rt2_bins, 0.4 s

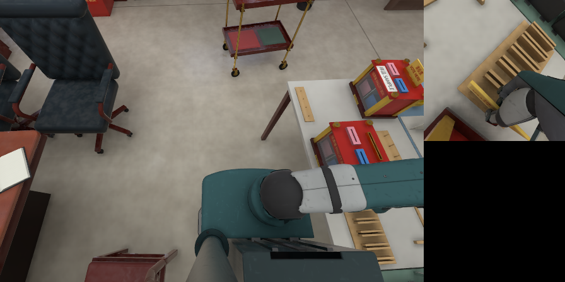R 114 -511 868, 60 3 -80, -80 -5 -60, 0, tips 15 45 122, 20 40 67, 4 41 64. Base. Head 0 66. Camera -1 172 1716, 41 0 -91, 0 -100 0

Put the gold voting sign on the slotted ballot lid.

0 128 128 192 128 128 128 255 127 123 131 128 128 128 128 129 129 128 128 128 128 128
